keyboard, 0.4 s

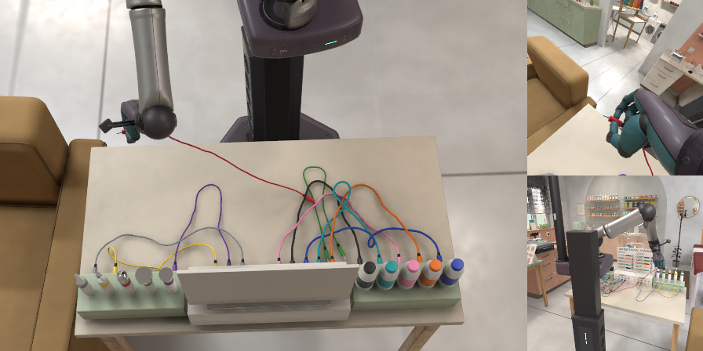R -351 1481 850, -29 95 -10, -30 1 95, 0, tips 19 36 105, 19 55 107, 7 45 63, -10 43 56, -22 41 51. Base. Camera 2581, -1 90 44, 100 1 0

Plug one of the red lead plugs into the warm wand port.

> a36 f37 s57 q24 j1
